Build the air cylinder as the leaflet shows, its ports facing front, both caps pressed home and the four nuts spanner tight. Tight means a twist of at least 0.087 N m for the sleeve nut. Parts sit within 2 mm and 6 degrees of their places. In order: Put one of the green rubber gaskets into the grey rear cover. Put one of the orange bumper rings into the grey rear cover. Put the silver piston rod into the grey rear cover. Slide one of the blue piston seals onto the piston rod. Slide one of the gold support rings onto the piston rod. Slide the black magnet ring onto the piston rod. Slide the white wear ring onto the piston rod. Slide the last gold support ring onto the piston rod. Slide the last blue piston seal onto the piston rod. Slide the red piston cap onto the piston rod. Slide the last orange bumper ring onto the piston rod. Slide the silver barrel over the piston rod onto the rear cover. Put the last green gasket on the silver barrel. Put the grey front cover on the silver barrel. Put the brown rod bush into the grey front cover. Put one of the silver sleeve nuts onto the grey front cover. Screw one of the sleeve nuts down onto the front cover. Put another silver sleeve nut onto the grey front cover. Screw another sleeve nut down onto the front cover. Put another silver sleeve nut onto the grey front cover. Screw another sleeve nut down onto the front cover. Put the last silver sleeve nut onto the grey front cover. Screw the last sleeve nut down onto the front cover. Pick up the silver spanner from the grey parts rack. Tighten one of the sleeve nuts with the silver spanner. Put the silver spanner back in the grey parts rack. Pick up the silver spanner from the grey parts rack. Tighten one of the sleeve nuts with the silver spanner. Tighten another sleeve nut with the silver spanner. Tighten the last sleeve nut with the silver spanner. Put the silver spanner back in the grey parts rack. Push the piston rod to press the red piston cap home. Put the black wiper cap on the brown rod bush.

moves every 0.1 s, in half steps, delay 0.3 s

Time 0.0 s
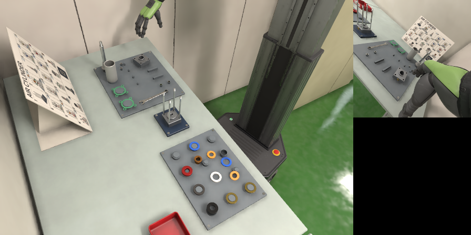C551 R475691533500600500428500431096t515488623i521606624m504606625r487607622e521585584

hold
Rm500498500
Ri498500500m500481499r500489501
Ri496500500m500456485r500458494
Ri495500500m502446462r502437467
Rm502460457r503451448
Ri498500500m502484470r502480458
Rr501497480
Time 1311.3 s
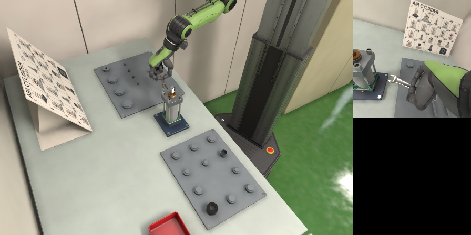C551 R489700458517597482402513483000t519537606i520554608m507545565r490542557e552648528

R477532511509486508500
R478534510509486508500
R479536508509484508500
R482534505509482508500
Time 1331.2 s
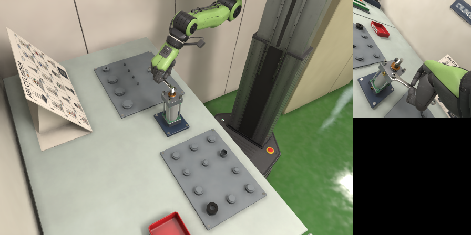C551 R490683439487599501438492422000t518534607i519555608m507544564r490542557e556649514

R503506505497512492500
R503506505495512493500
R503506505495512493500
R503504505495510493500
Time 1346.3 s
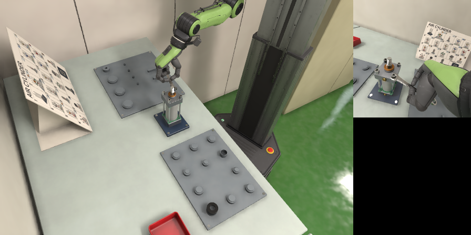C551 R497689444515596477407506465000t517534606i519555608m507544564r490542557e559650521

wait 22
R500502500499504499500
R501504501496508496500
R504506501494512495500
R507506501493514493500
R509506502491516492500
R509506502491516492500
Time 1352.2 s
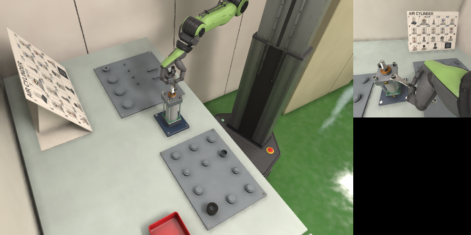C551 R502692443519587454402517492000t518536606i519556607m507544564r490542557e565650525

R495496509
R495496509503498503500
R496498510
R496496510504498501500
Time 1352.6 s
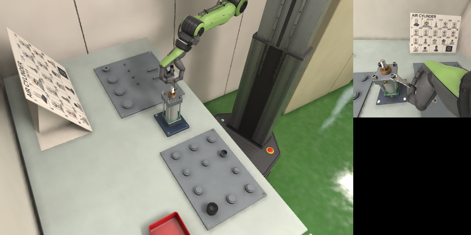C551 R501691444518589458402514487000t518536606i519556607m507544564r490542557e564650525

R495494512506496503500
R491492510509494502500
R492492506511490502500
R493490502514488502500
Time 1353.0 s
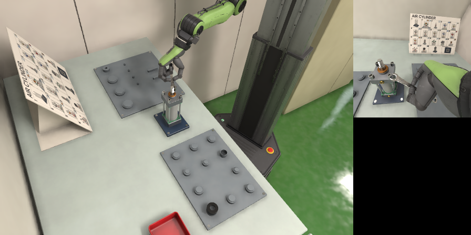C551 R500691446517590461402513486000t518536606i519555607m507544564r490542557e562650527

R491490498516484503500
R489490498517482505500
R487490496517482505500
R487490496516482503500
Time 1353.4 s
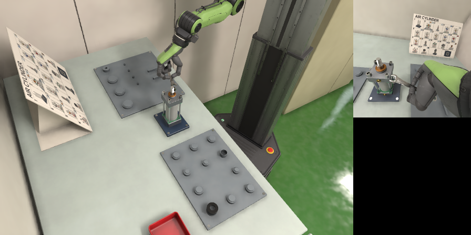C551 R498689448518594470403513480000t518536606i519555607m507544564r490542557e559650525

R487490496514482505500
R488492495514482505500
R488492495513482504500
R490492493513482504500
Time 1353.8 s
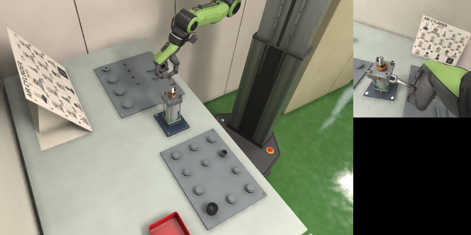C551 R496687448518597484406513469000t518536606i519555607m507544564r490542557e555649521

R488492492512482505500
R490492491510482504500
R490494491510482504500
R491494492510480504500
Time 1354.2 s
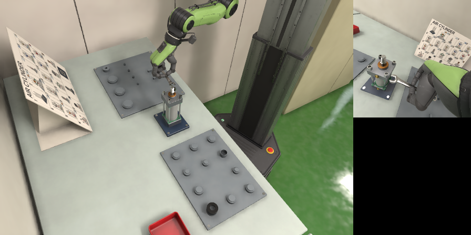C551 R493686447517599496410513458000t518536606i519555607m507544564r490542557e551649517

R490494491509480505500
R492494490509480505500
R491494489507482507500
R492494490505482507500t501504498i501497500
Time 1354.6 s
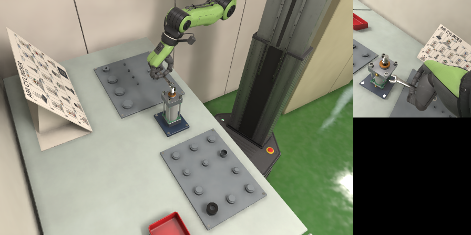C551 R491684446514599504415514448000t518536606i519555607m507544564r490542557e549648514

R492496490505482507500
R494496489506480508500
R492494488506480508500
R494494489503480508500
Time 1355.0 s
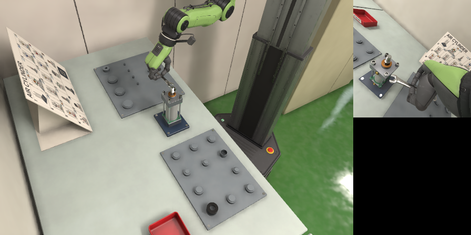C551 R489683444508599511423513438000t518536606i519555608m507544564r490542557e548647511

R494494489503482508500i500496497
R494494489503482508500
R495494488503482508500
R496494486503480508500
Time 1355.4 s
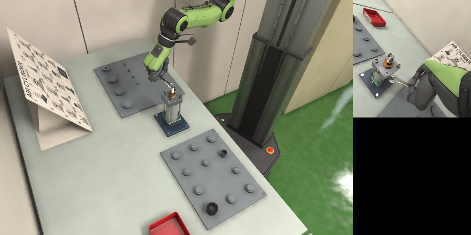C551 R487682442501599515432512428000t518537606i519555609m507544564r490542557e547647508

R498494487505480510500
R497496489503480511500
R498496490502482510500
R499496489502484510500
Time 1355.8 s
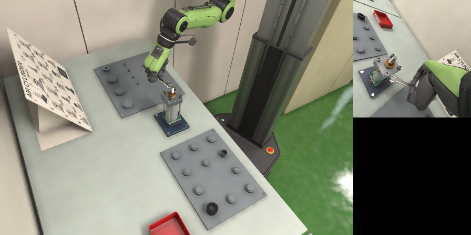C551 R485681439491598518443510418000t518536606i519555608m507544564r490542557e547647506

R500494492502486507500
R501496493502490507500
R500498494500494503500
R500500497500496503500
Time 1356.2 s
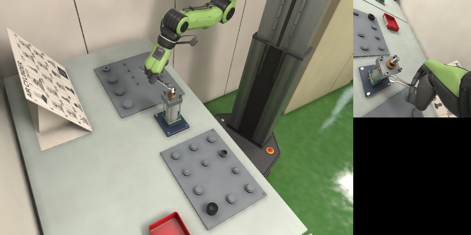C551 R484680437482597518453508412000t518536606i519555608m507544564r490542557e548647505

hold
hold
R501500499499502499500
R503500497496504499500
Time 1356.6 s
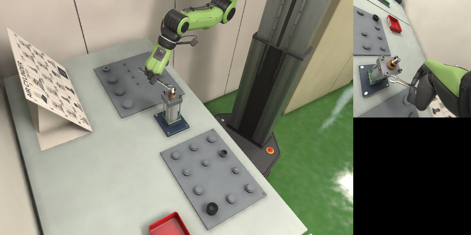C551 R484680436478596518457507410000t518536606i519555608m507544564r490542557e548647505

R504500498494504500500
R506500500493504502500
R507500501493502502500
R507500501494502500500
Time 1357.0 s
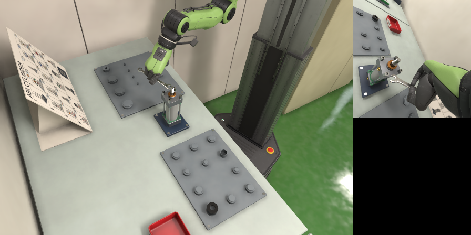C551 R484680436479596517456506410000t518536606i519555608m507544564r490542557e548647505

R506500500
R504500498
R504500498
R506502500500500497500
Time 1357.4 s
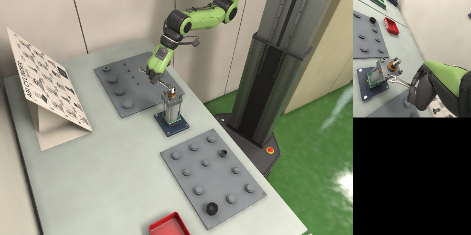C551 R486680436479597513454501411000t518536606i519555608m507544564r490542557e551648507

R506502500
R506500500
R506500500
hold
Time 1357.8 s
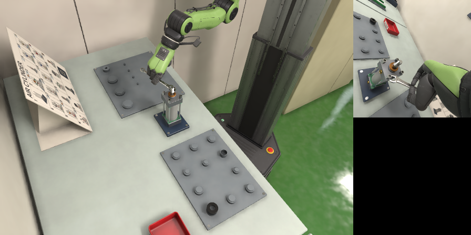C551 R487680436480597512454502411000t518536606i519555608m507544564r490542557e551648507

hold
hold
R500502500500502500500
hold
